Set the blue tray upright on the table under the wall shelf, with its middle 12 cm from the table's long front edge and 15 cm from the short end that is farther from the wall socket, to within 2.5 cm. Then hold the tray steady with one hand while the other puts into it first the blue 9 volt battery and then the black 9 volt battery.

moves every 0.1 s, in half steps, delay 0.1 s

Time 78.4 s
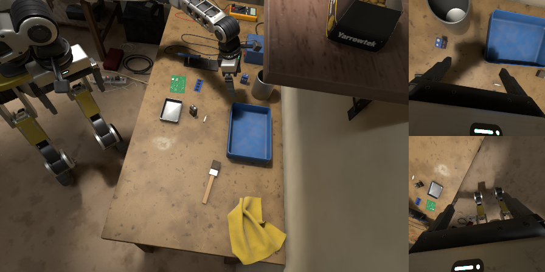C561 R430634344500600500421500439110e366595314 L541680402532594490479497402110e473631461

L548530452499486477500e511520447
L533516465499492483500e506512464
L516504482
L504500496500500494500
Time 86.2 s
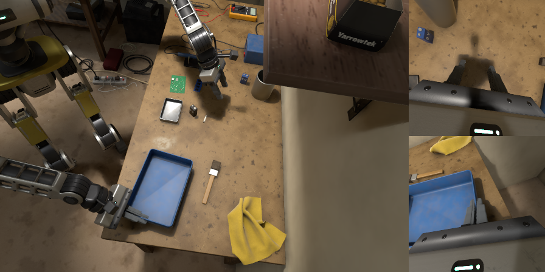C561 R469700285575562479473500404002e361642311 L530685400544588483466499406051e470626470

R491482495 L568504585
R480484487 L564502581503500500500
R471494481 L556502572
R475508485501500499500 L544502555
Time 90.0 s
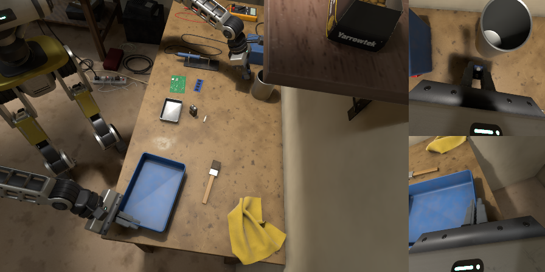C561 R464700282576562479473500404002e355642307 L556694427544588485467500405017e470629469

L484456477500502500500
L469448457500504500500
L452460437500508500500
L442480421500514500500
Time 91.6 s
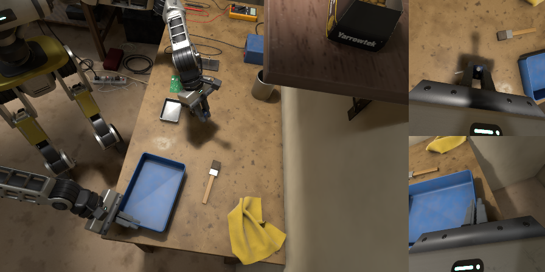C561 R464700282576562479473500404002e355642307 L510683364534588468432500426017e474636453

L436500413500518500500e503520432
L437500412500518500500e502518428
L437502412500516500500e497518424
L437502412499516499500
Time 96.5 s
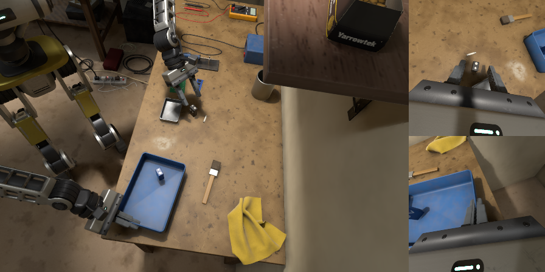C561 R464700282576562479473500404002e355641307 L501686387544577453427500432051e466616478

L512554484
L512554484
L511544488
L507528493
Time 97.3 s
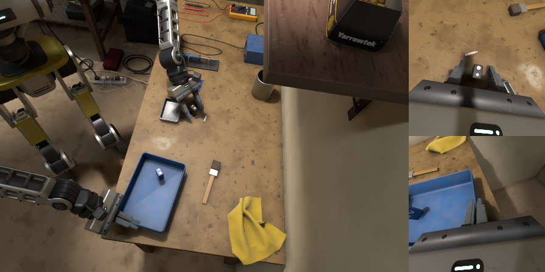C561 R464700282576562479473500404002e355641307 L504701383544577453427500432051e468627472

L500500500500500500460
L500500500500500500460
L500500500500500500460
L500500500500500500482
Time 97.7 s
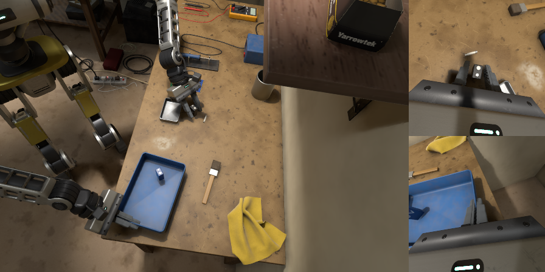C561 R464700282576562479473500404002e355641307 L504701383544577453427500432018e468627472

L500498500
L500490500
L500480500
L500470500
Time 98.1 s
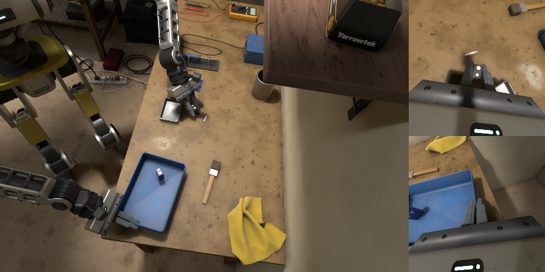C561 R464700282576562479473500404002e355641307 L504700383544577453427500432017e468627473

L501466501
L500472500
L499486499
L500496500
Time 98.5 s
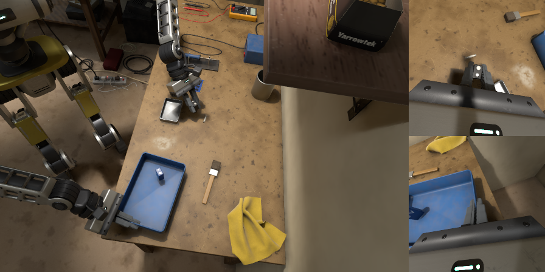C561 R464700282576562479473500404002e355641307 L504694383544577453427500432017e468624474

hold
hold
L500488500
L498472493500502500500
L489456474500508500500
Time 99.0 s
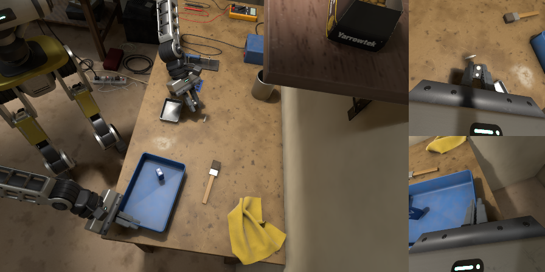C561 R464700282576562479473500404002e355641307 L504693383544577453427500432017e468623474

L480450451500514500500
L473462432500524500500
L469478419500532500500
L466490413497536500500
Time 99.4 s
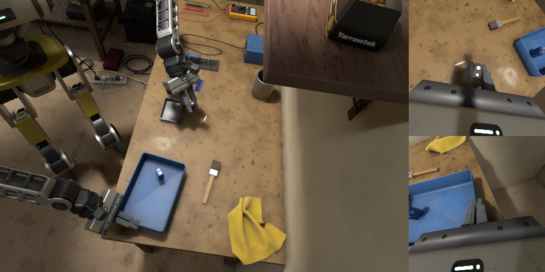C561 R464700282576562479473500404002e355641307 L501684374538577449420500440017e469626471

L464496412497538500500
L463500414500538500500e518538437
L462502415500536500500
L464498415499536499500
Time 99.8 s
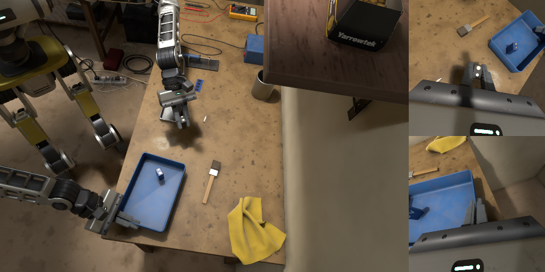C561 R464700282576562479473500404002e355642307 L493683355523577440407500464017e473635459

L463498416500536500500
L463498416500538500500
L463498416500538500500
L465500418499536499500
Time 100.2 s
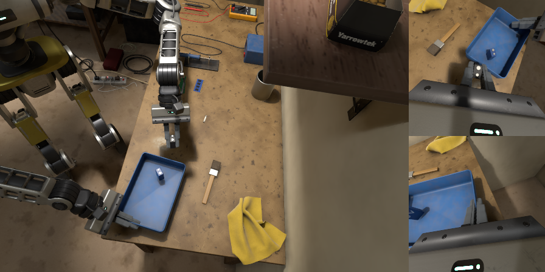C561 R464700282576562479473500404002e355642307 L485682336505577436400500491017e475642443

L463502419499536499500
L463504419500536500500
L463506419500536500500
L466522425499532499500
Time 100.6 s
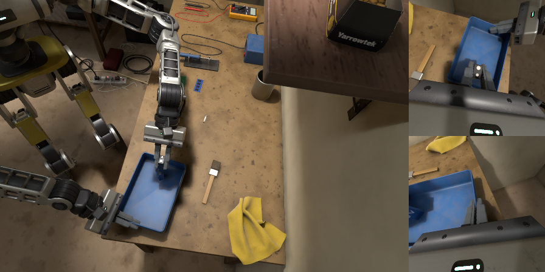C561 R464700282576562479473500404002e355642307 L477683319488576437402500519017e473645424

L472538436499526499500
L482552458500516500500
L491556478
L496550493
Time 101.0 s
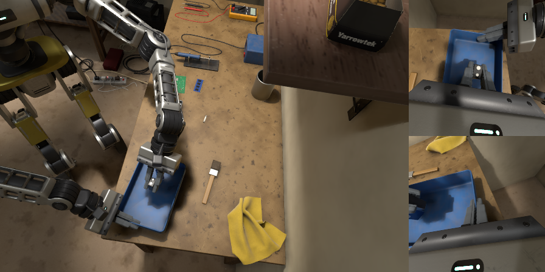C561 R464700282576562479473500404002e355642307 L471690305475576440407499538017e468648408

L499540499
L501526501
L501516501
L500508500
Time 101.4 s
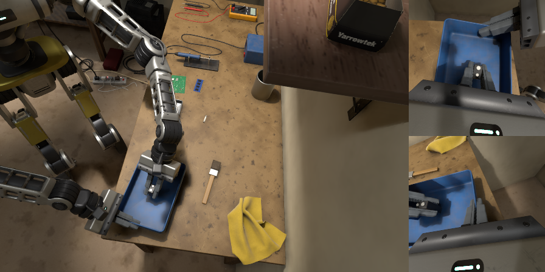C561 R464700282576562479473500404002e355642307 L471699304475576440407500538017e465652406

hold
hold
L500500500501500499522
hold
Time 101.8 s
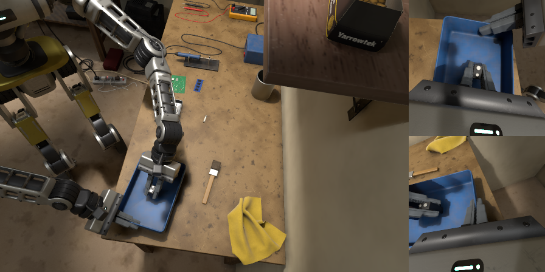C561 R464700282576562479473500404002e355642307 L471700304476576440407500538017e465652406

hold
hold
L500498500
L500486500
R500500500501500499540 L501470501e512482505
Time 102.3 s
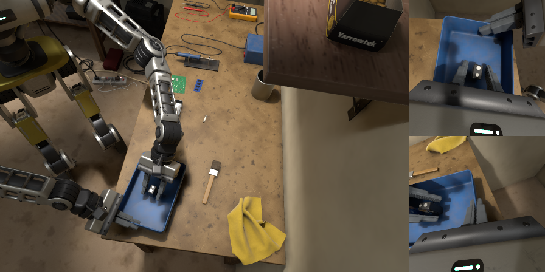C561 R464700282576562479473500404002e355642307 L471700304476577441407500538039e465652406

L501442501
R500498500500500500500 L500418506
R500486500 L495406523
R500470500 L490410540
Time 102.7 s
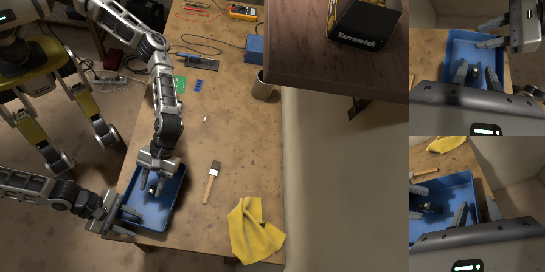C561 R464700282576562479473500404042e355642307 L471688304476577440407500537039e468647408

R500444500 L488430549
R496422502 L490454546
R482408502 L494476533
R466408504 L495488517
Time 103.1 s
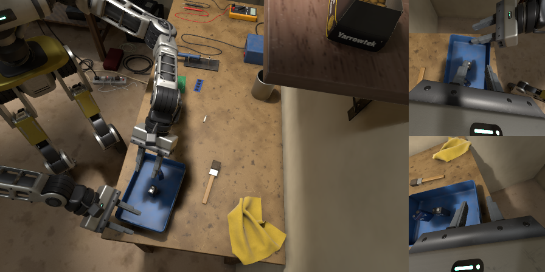C561 R463688282576562479473500404042e353636303 L469673314477577440407501537039e473642417

R459426506 L496496507
R459448509
R470472505
R485488502
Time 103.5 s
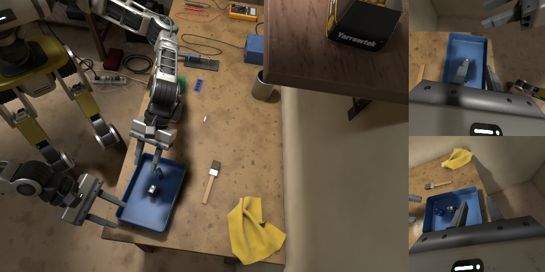C561 R455672283576562479473500404042e342628297 L468671316476577441407500538039e474642419

R494496500
R499498501
hold
hold
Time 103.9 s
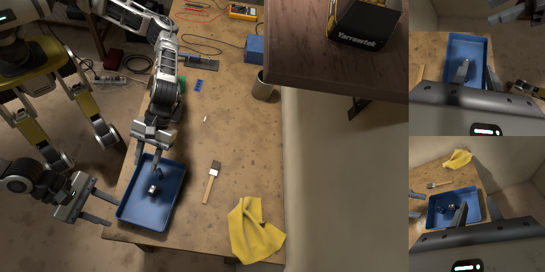C561 R453670284576562479473500404042e340627296 L468671316476577441407500538039e474642419

hold
hold
hold
hold
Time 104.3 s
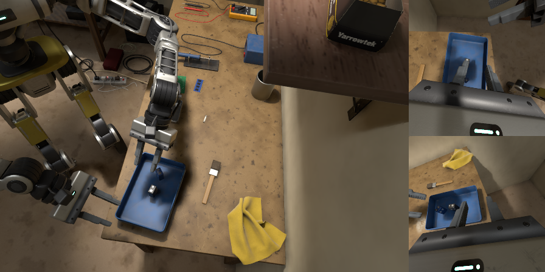C561 R453670284576562479473500404042e340627296 L468671316476577441407500538039e474642419

hold
hold
hold
hold
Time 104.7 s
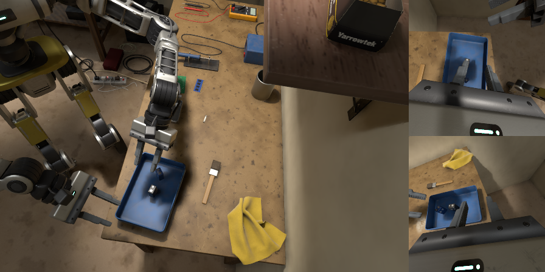C561 R453670284576562479473500404042e340627296 L468671316476577441407500538039e474642419

done
